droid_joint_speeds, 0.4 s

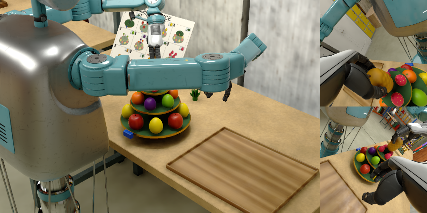R joints 96 53 -100 70 132 -81 -90, 483 -310 1082, -1 0 -100, -21 98 0, 42, tips 15 18 124, 21 75 126, 4 75 125. L joints 95 3 -86 59 125 -85 -76, 442 -56 1139, 0 0 -100, 66 75 0, 45, tips 18 -15 124, 20 -76 125, 3 -74 125. Torso joints 405. Base. Camera -697 -1176 1897, 62 60 -51, 69 -73 -2

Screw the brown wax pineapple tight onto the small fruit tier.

[0.00, 0.00, 0.00, 0.00, 0.00, 0.00, 0.00, 0.56, 0.000, 0.000, 0.000, 0.000, 0.000, 0.000, 0.000, 0.000, 0.000, 0.00, 0.00, 0.00, 0.00, 0.00, 0.00, 0.00, 0.68, -0.004, 0.000, 0.000, 0.000, 0.000, 0.000, 0.000, 0.000, 0.000, 0.000, 0.000, 0.000, 0.000]
